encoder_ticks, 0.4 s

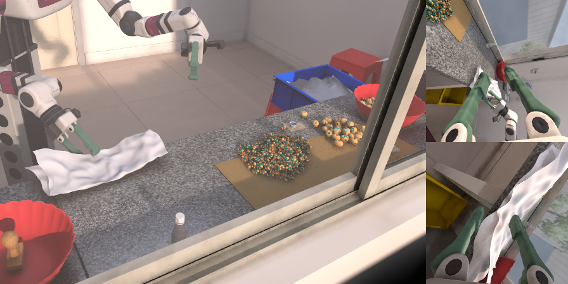R joints -25 1 120 -1 -48 -85, 352 -322 765, 73 -13 -67, 66 -12 74, 52. L joints 41 -2 73 70 -71 29, 576 -59 949, 22 -95 -21, 5 -20 98, 30. Torso joints 740. Camera 845 -1125 1433, -15 82 -56, 97 23 8
1764,2054,3408,2034,1504,1076,52,2518,2026,2883,2848,1241,2380,30,740

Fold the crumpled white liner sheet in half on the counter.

1803,2068,3355,2021,1520,1107,52,2517,2026,2884,2848,1241,2380,30,740
